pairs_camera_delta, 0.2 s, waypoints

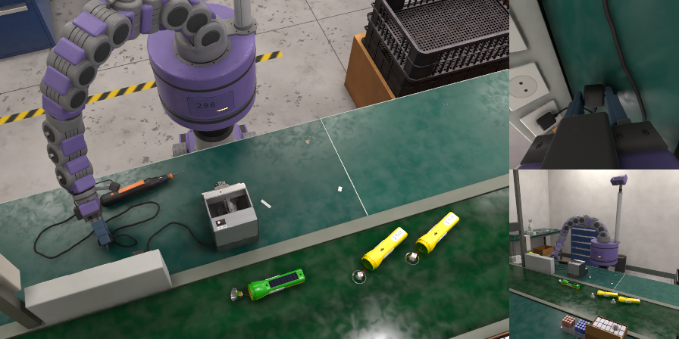R -440 199 1477, 33 91 25, -26 -17 95, 41. Base. Camera 1385, -1 -53 -85

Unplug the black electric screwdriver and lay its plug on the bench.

position x=+0 y=+0 z=+1 rotation rx=+0.2 ry=-0.7 rz=+0.3 grip=+4 | base forward=+0 left=+0 turn_left=+0.0
